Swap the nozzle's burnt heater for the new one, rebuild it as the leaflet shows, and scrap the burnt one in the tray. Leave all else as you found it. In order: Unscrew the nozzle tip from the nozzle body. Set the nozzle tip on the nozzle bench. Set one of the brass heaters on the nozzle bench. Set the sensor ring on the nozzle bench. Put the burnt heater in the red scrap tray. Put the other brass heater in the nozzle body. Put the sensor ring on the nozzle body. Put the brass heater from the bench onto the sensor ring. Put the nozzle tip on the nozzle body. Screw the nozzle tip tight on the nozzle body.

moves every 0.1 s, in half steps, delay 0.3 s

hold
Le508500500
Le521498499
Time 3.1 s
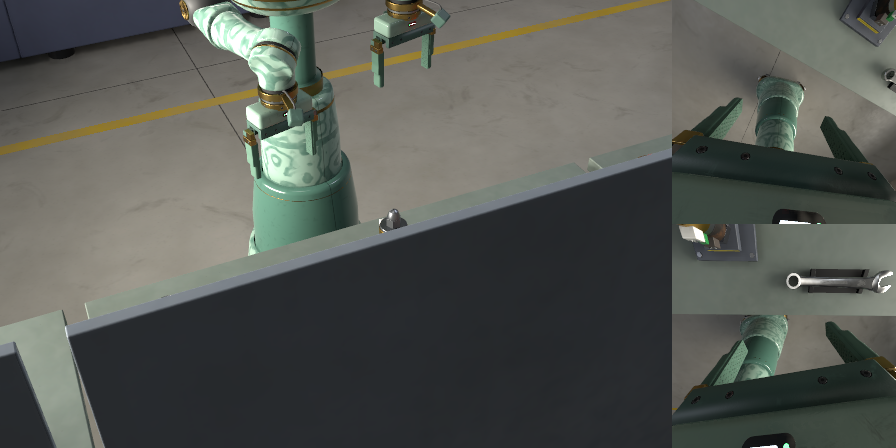C538 R466712569501600500419500442110e429661632 L524698621500600500419500441110e524659692

hold
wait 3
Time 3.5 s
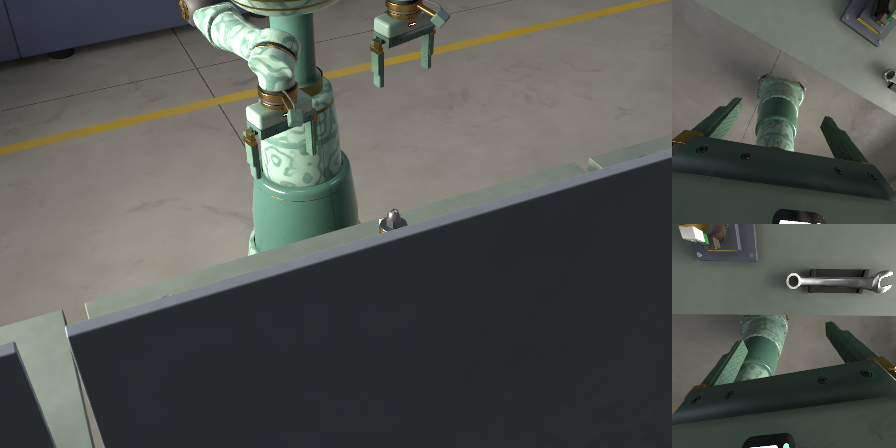C538 R466713569501600500419500442110e429662631 L524698621500600500419500441110e526659692

B501501497
B504502490
B507503480
B511505470
B515506461
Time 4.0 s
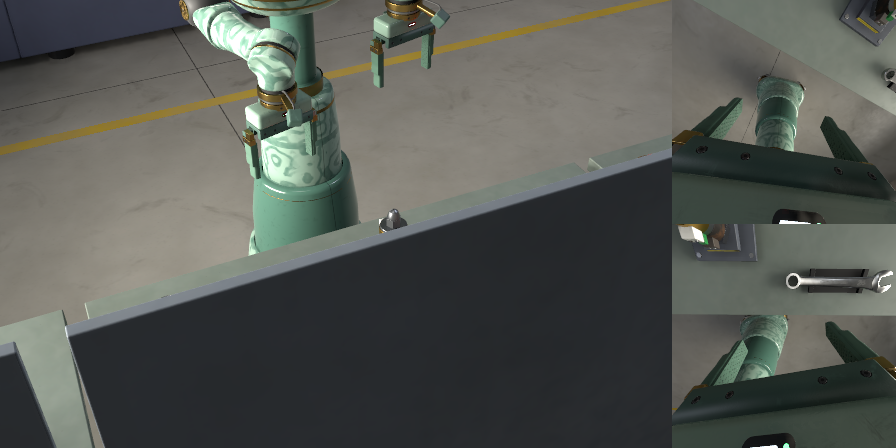C538 R466713569501600499418500442110e429661632 L524698621500600500419500441110e527658691

B518507452
B521509444
B524510436
B526511430
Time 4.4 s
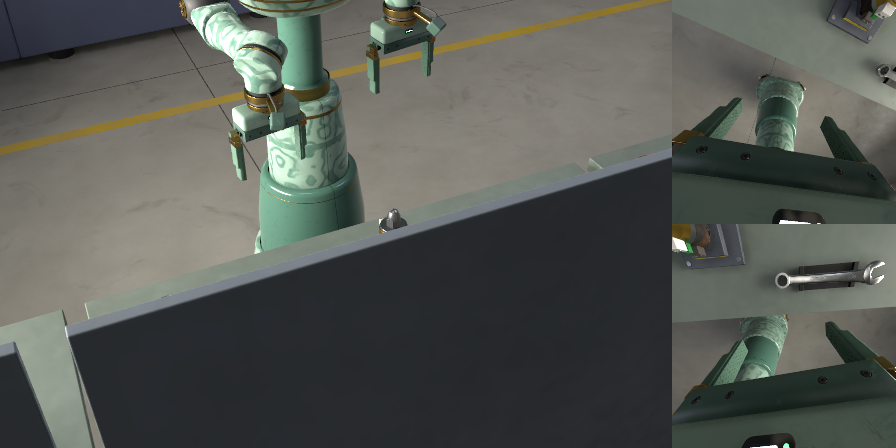C538 R458713566501600499412500452110e429661633 L522698611500600500413500451110e533658681

B528511425
B530512421
B531512418
B531512416
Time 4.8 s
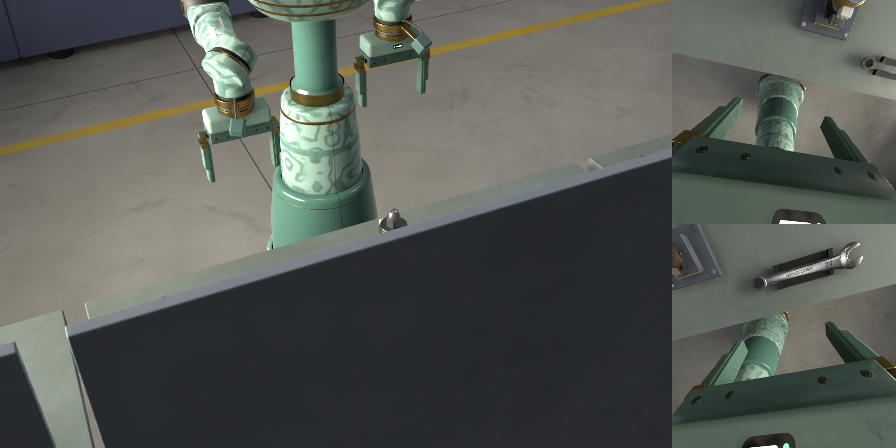C538 R446713564501600499405500467110e429661634 L517698597500600500406500467110e538658667

B532512415
B532512416
B531512418
B529512421
